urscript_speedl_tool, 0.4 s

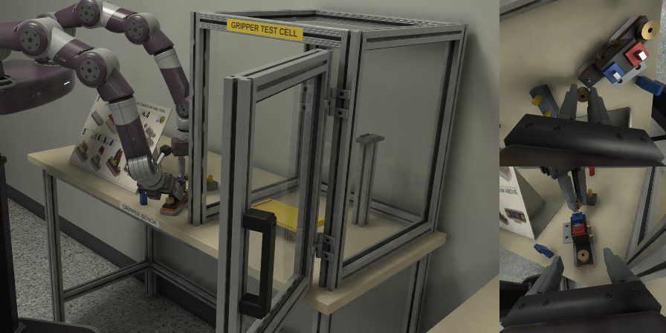R -216 635 1622, 18 61 77, 97 0 -24, 76. L -173 635 1784, -1 100 1, -94 0 -34, 22. Base. Camera 711, 1 32 95, 100 -4 0

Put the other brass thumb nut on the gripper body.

speedl(in_tool([0.000, 0.000, 0.000, 0.00, 0.00, 0.00]), a=5) # right
rq_move(50) # right
speedl(in_tool([0.007, 0.008, 0.014, 0.00, 0.00, 0.00]), a=5) # left
rq_move(255) # left
set_base([0.000, 0.000, 0.000])
